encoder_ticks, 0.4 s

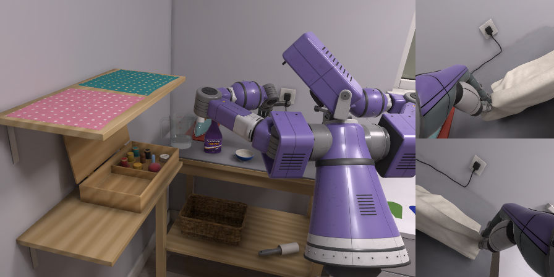R joints 135 47 -92 138 -122 103 -75, 465 -145 135, 15 -5 -99, 93 -34 16, 0, tips 15 42 125, 21 51 126, 7 51 126, -12 47 122. L joints 136 48 -97 119 59 -67 68, 552 101 134, 14 -3 -99, -97 20 -15, 0, tips 14 -40 125, 21 -50 126, 4 -48 125, -13 -46 122. Torso joints 355. Base. Camera -860 556 676, 91 -12 -40, -11 -99 6
3587,2585,1002,3614,663,3222,1196,0,15,42,125,21,51,126,7,51,126,-12,47,122,3597,2595,947,3404,2722,1283,2820,0,14,-40,125,21,-50,126,4,-48,125,-13,-46,122,355,0,0,2048

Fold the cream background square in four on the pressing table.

3579,2585,998,3619,659,3223,1203,0,20,80,104,19,27,114,5,39,119,-12,48,122,3592,2598,945,3410,2719,1281,2823,0,20,-78,105,18,-26,113,5,-37,119,-13,-46,122,355,0,0,2048
